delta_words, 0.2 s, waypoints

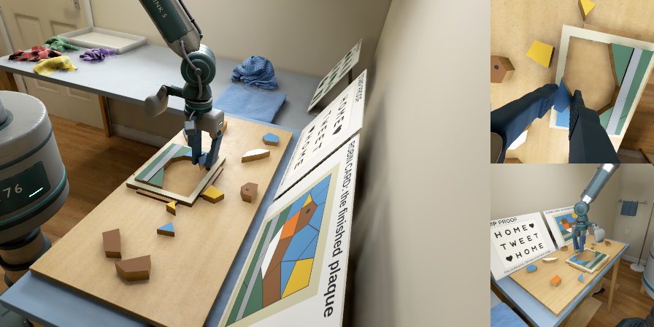R -80 478 678, 0 100 0, -90 0 43, 25. Camera 554, 5 58 81, 100 -9 0

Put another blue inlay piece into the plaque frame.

R left 4 down 4 ccw 4 close 3
